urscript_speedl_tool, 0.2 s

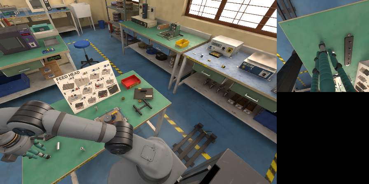R -544 691 181, 0 100 0, -91 0 41, 37. Base. Camera 762, 0 72 69, 100 0 0

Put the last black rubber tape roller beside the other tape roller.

speedl(in_tool([0.000, 0.000, 0.076, 0.00, 0.00, 0.00]), a=5)
rq_move(181)
set_base([0.000, 0.000, 0.00])
